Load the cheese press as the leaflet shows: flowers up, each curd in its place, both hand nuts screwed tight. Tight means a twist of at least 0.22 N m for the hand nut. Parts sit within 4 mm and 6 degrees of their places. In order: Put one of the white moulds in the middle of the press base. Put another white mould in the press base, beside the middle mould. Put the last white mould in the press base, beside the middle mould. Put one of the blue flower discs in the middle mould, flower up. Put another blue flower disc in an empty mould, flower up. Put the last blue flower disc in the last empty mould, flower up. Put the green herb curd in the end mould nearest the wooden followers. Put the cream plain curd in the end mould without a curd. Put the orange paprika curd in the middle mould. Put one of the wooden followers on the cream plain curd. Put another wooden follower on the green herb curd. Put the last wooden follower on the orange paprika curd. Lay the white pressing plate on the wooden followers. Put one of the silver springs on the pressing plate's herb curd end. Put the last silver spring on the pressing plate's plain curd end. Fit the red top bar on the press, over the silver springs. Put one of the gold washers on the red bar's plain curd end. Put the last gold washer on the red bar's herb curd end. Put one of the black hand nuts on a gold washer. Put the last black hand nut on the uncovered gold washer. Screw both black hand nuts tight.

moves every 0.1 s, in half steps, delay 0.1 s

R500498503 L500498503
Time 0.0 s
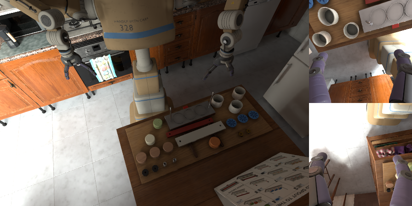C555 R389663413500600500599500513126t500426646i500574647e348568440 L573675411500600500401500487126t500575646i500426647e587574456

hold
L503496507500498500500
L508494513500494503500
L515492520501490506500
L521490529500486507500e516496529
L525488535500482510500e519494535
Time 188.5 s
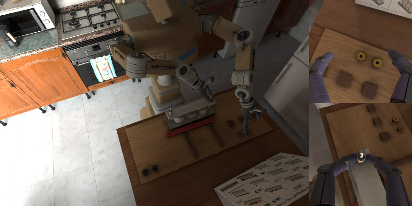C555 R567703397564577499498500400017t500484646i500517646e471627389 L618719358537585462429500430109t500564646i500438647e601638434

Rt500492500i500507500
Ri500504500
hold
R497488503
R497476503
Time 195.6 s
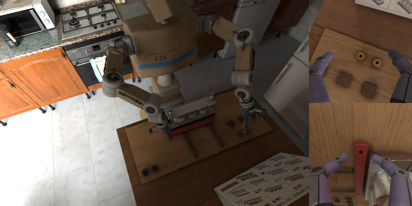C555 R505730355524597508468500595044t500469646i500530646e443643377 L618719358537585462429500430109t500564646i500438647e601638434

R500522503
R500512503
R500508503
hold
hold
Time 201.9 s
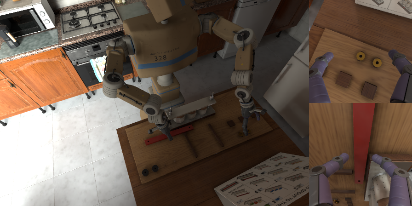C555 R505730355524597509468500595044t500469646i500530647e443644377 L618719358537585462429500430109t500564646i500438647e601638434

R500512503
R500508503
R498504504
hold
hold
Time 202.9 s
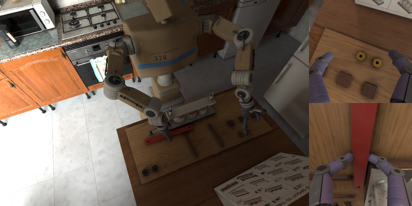C555 R505733355525597508468500595027t500479647i500522647e443646377 L618719358537585462429500430109t500564646i500438647e601638434

Rt500513494i500481491
Rt500520490i500470485
Rt500520491
Rt500521491i500470486
Rt500515494i500478491
Rt500509497i500487496
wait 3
R500488503
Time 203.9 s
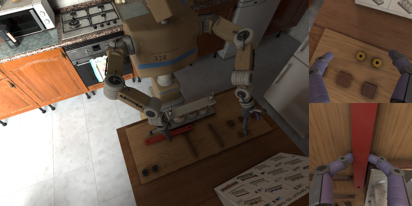C555 R505734355525597508468500595025t500479646i500521646e443646377 L618719358537585462429500430109t500564646i500438647e601638434

R500478503
R500462503t500511497i500484495
R499450501t500513496i500481493
R500444497t500515494i500478491e507466505
R503444495t500517493i500475489e514464506
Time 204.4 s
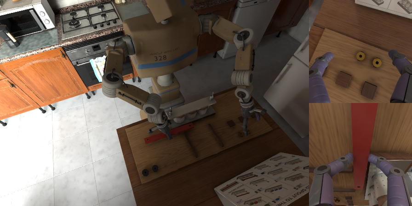C555 R505725354525597508468500595024t500480646i500521646e443640377 L618719358537585462429500430109t500564646i500438647e601638434

R509432486t500519492i500472487
R518420481t500521491i500469485
R528410486
R536404495500498500500
R545406511
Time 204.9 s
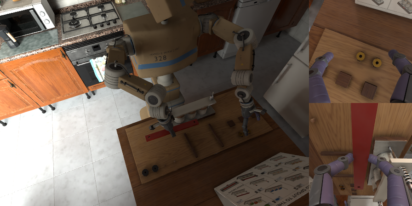C555 R511704350525596508468500595024t500480646i500520646e451628381 L618719358537585462429500430109t500564646i500438647e601638434

R551414527500498500500
R557424546500498500500e553454536
R558436558500498500500e545458535
R556450568500498500500e538470530
R550464571500496500500e531476526
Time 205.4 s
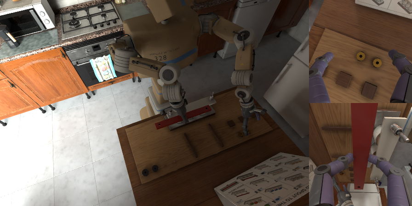C555 R524687360525597509467500594024t500480646i500520646e461618388 L618719358537585462429500430109t500564646i500438647e601638434

R543476566e524482521
R535484560
R526490550
R518494538
R511498528
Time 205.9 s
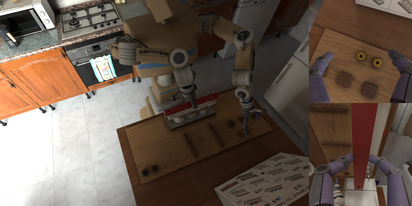C555 R535683375524597509465500594024t500480646i500520646e466614393 L618719358537585462429500430109t500564646i500438647e601638434

R505498517
R500498508
hold
hold
hold
hold
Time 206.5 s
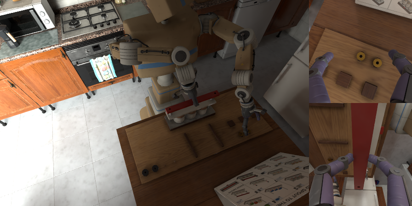C555 R536683377524597509465500594024t500480646i500520646e467614393 L618719358537585462429500430109t500564646i500438647e601638434

hold
R496496504
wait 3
R498498513
R499498523500498500500
R501502534
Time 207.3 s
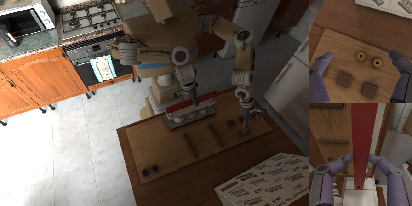C555 R536683378524597509465500594024t500480646i500520646e467614393 L618719358537585462429500430109t500564646i500438647e601638434

R503506540
R502512533
R500512521
R498510510
R497508505
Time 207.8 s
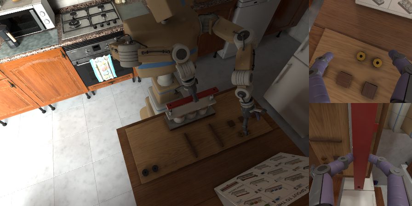C555 R537686386524597509464500593024t500480646i500520646e466616392 L618719358537585462429500430109t500564646i500438647e601638434

R497508503501500499500
R497508503
R497506503
R497506503
hold
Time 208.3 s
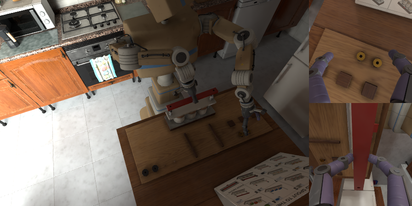C555 R537689386525596510464500593024t500480646i500520646e466618390 L618719358537585462429500430109t500564646i500438647e601638434

hold
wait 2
R497496500
hold
hold
R497496503500500503500
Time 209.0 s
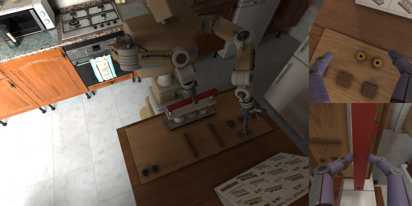C555 R537690386525596510464499593024t500480646i500520646e466618390 L618719358537585462429500430109t500564646i500438647e601638434

R497496503498500504500
R497496503498500504500
R497496503498500504500
R497496503498500504500
hold
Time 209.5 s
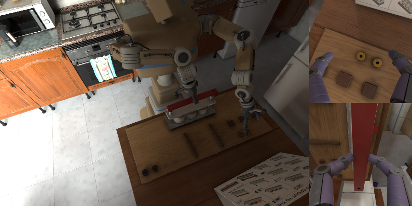C555 R538690386521597509464499593024t500480646i500520646e469617392 L618719358537585462429500430109t500564646i500438647e601638434

R497494503500500503500
hold
R496496501
hold
hold
hold
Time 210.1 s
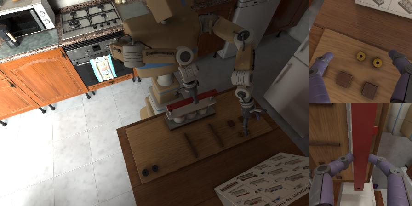C555 R538690386520598509464499593024t500480646i500520646e470617393 L618719358537585462429500430109t500564646i500438647e601638434

R496502501499500499500
R494508503500502497500
R494512503
R496516501500500497500
R496518501
R496516501
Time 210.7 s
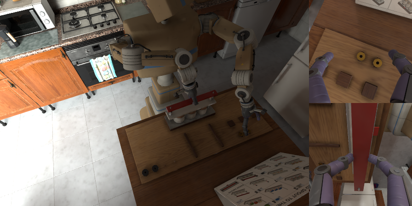C555 R538694386521597509465499594024t500480646i500520646e468620390 L618719358537585462429500430109t500564646i500438647e601638434

R494512503
R496508504
R496502501
hold
hold
Lt500501500i500499500
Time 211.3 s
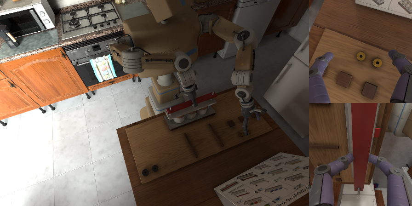C555 R538697386522597509465499594023t500480646i500520646e468621390 L618719358537585462429500430109t500564646i500438647e601638434

Lt500503500i500496500
Lt500507500i500492500
Lt500508501i500490500
Lt500505501
Lt500504500
Li500499500
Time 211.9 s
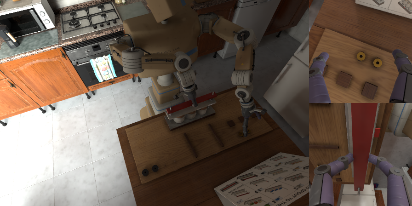C555 R538697386522597509465499594023t500480646i500520646e468621390 L618719358537585462429500430126t500572647i500427646e601638434

hold
hold
Lt500488500i500512500
hold
Lt500489500i500511500
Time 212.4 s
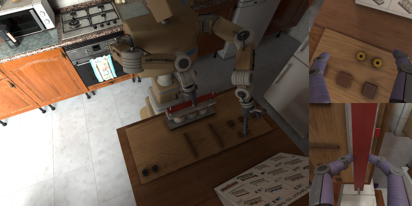C555 R538697386522597509465499594023t500480646i500520646e468621390 L618719358537585462429500430113t500565647i500436647e601638434

Lt500493499i500511499
Lt500494500i500511500
Lt500495500i500511500
Lt500494500i500512499
Lt500493500i500512495
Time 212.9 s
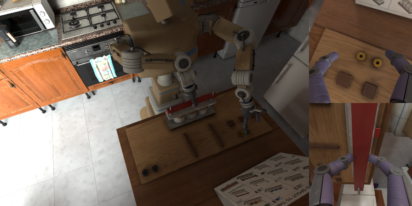C555 R538697386522597509465499594023t500480646i500520646e468621390 L618719358537585462429500430091t500556646i500449647e601638434

Lt500492500i500512491
Lt500492500i500513486
Lt500492497i500511488
Lt500492494i500510493
Lt500492490i500503497
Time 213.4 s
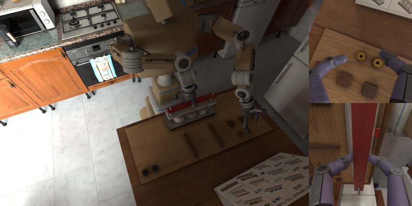C555 R538697386522597509465499594023t500480646i500520646e468621390 L618719358537585462429500430057t500544645i500470632e601638434

Lt500489487i500504499
Lt500489490i500503500
Lt500491494
Lt500494498
Lt500505504i500503499
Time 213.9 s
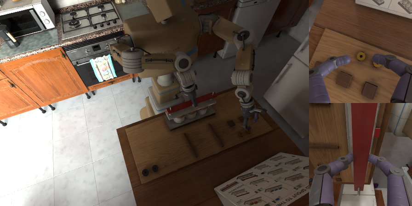C555 R538697386522597509465499594023t500480646i500520646e468621390 L618719358537585462429500430036t500527630i500475631e601638434

Lt500506502i500501500
Lt500497499i500499500
L499500501i500499501
L500508500i500499500
L501522499t500498499e495532491
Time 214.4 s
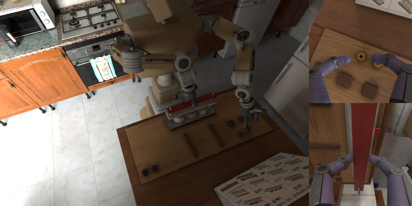C555 R538697386522597509465499594023t500480646i500520646e468621390 L618720358537585462429500430034t500526631i500475631e601639433

L504536496e496544493
L503546497e492546491
L500546500500500500500e489542488
L497540503e490538495
L497526503e492528497
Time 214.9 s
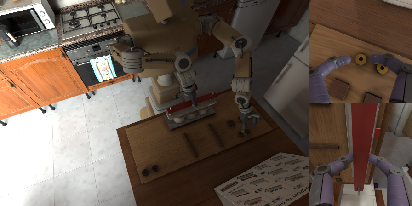C555 R538697386522597509465499594023t500480646i500520646e468621390 L619732356537585463429500430034t500525630i500475631e600648432

L497516503e493526495
L497510503
L498506504
hold
hold
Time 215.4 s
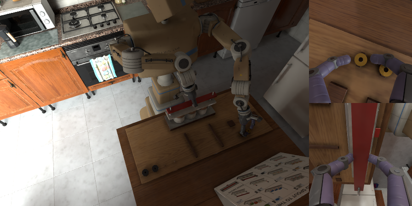C555 R538697386522597509465499594023t500480646i500520646e468621390 L619735356537585462429500430034t500525630i500475631e600652432

L497496503t500496500i500505500
hold
Lt500496500i500505500
Lt500497500i500505500
Li500505500
Lt500498500i500505500
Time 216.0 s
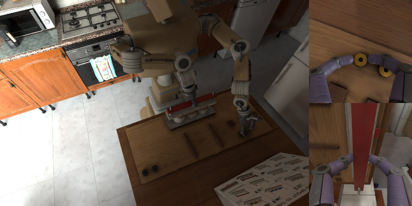C555 R538697386522597509465499594023t500480646i500520646e468621390 L619735356537585462429500430024t500521630i500480630e600652432

Lt500497500i500505500
Lt500496500i500505500
Lt500496500i500505500
Lt500500499i500502499
Lt500498497i500505496
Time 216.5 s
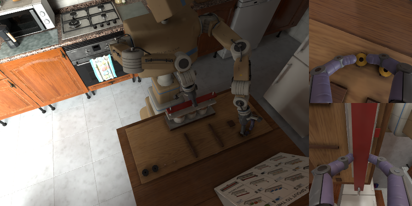C555 R538697386522597509465499594023t500480646i500520646e468621390 L619735356537585462429500430016t500518631i500485632e600652432

Li500506496
Lt500496498i500506497
hold
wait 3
L496494504
hold
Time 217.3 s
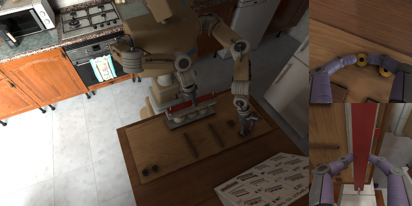C555 R538697386522597509465499594023t500480646i500520646e468621390 L619735356537585462429500430016t500518630i500486631e600651432

hold
L497496503
hold
R497500503t500516494i500476490
Rt500505498i500491497 L497490503
Rt500499500i500501500 L496480504
Rt500497500i500503500 L491468508
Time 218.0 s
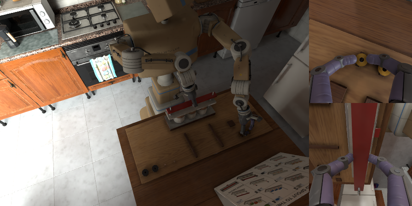C555 R538697386522597509465499594025t500479646i500521646e468621390 L619734356537585462429500430016t500518630i500486631e600651432

R497498503t500495500i500505500 L485458513500502500500
R497488503t500490500i500509500 L475444523500504500500
R496478504 L463434533500504500500
R494466503t500495500i500505500 L450426540500506500500
R490458498499498501500i500501500 L442424546503510500500
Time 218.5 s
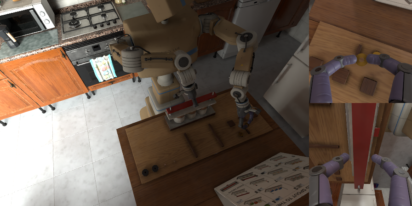C555 R537695386521597509465499594044t500469646i500530646e468620390 L613721361536584460427499432016t500518630i500486631e605642435

R475458484498492504500 L438426550503512500500
R456466469497486508500 L436430552503512500500e496440517
R441476448495482512500 L433432551503512500500e483430517
R430486434492476515500e502474520 L430434554503512500500e473420521
R432498430491472516500e512482519 L430442557503512500500e470426521
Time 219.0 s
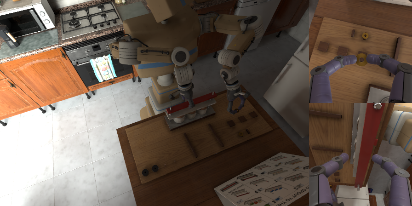C555 R526686375512599508452499588045t500469646i500531646e466612394 L594701375531584456419500442016t500518630i500486631e605621442

R435504427488470516500 L427446560503512500500e466430522
R442512429486470518500 L427456560503510500500e462440521
R447514432486470518500 L430464557501510501500e464450519
R453518438485468516500 L436472552501508501500e462456518
R457520439482468516500 L445480546503506500500e461464513
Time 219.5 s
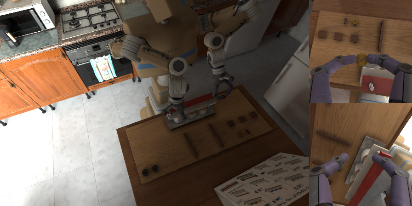C555 R510690356497600498430499571045t500469646i500531646e471612397 L577690389527584453413499450016t500518630i500486631e596605448

R458522441481468514500e509522489 L455490537503504500500e468478507
R461522441481468512500e501528480 L464498529
R462524443481470512500e491526478 L478502520501502501500
R462526443481470512500e486524478 L485502513
R462528443480470510500e476526473
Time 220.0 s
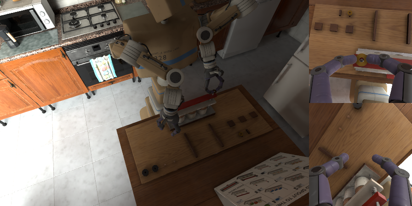C555 R501695340489598482414500551045t500469646i500531646e470616394 L569690395525585453412500452016t500518630i500486631e590601449

R463530444478470509500e469528471 L497498505501500499500
R462534440477468507500e462532467
R464536438478470506500e457536466
R465540437479470503500e452542465
R467542439479472503500e452548468
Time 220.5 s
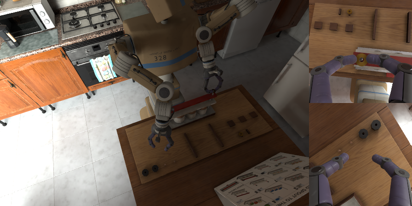C555 R491704323490592462403500525045t500469646i500531646e461623386 L568690396525585454412500452016t500518630i500486631e590601449

R471544443481476503500e458552474
R476542452484480501500e463552477
R483538466489484499500e468546483
R488534478492488500500e480544486
R495522488493494498500e486534491
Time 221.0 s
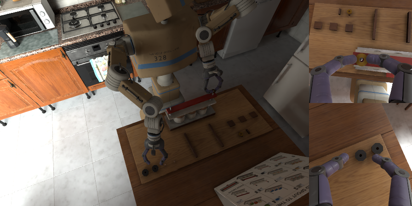C555 R485716310496586449400499506045t500469646i500531646e450634379 L568690396526585454412500452016t500518630i500486631e590601449

R497514497496496498500e493526493
R499506501
hold
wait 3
R501496504
R503494503 L503498503
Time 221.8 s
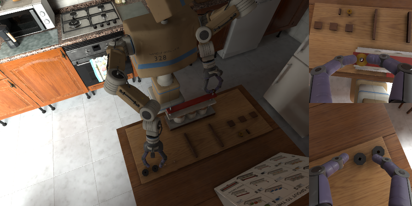C555 R484719308498585447400500504045t500469646i500531646e447639378 L568690396526585454412500452016t500518630i500486631e590601449

hold
hold
R501496504 L501498501
hold
Lt500496499i500507497
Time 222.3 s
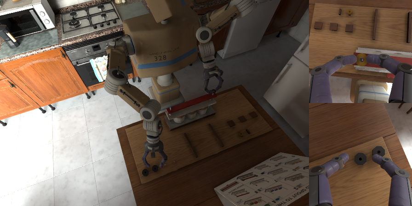C555 R485719308498585447400500504045t500469646i500531646e447639378 L569690396526585454412500452016t500518630i500486631e590601449

L501500504
L504502504
L504504504
L503504503
hold
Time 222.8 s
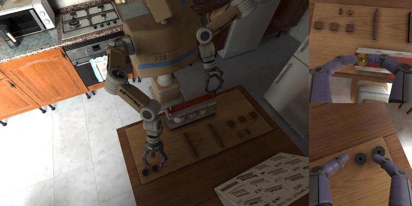C555 R485719308498585447400500504045t500469646i500531646e447639378 L569691396526585454412500452016t500519631i500486631e590602448

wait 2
L498500504
L500504506
L500508506
L500506503
L500502503
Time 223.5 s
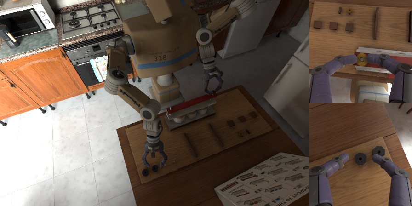C555 R485719308498585447400500504045t500469646i500531646e447639378 L569693396526585454412500452016t500519631i500486631e590602448

hold
hold
L500504503
L500510503
L500512503
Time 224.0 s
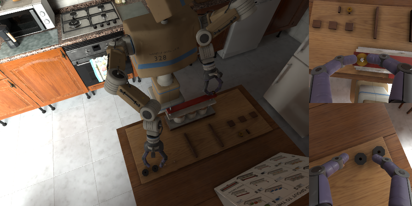C555 R485719308498585447400500504045t500469646i500531646e447639378 L569694396526585454412500452016t500519631i500486631e590603447

L500514503
L500512503
L501508504
hold
hold
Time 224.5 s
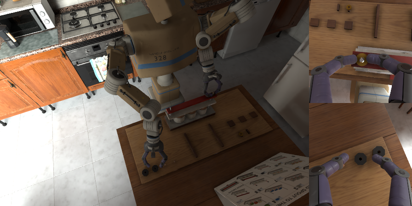C555 R485719308498585447400500504045t500469646i500531646e447639378 L569697396526585454412500452016t500519631i500486631e590605445

Lt500497498i500505498
Lt500499499i500502499
Lt500501500i500499500
Lt500504500i500497500
L500498503t500506501i500494500
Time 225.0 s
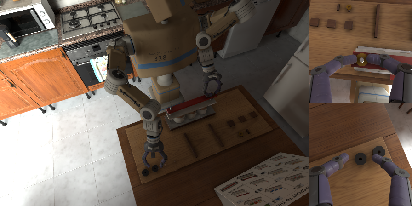C555 R485719308498585447400500504045t500469646i500531646e447639378 L569697396526585454412500452017t500519630i500486631e590605445

Lt500511501i500489500
Lt500510502
Lt500508501
Lt500505501
Lt500503500
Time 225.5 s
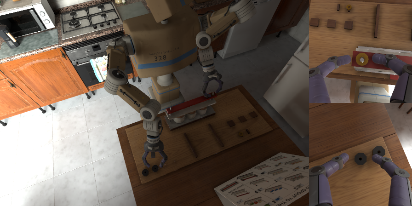C555 R485719308498585447400500504045t500469646i500531646e447639378 L569697396525585454412500452038t500530631i500475631e590605445

Lt500501499
hold
Lt500499500
Lt500498500
hold
L500490503t500498500
L501484501t500498500
L506482495500502500500t500497500
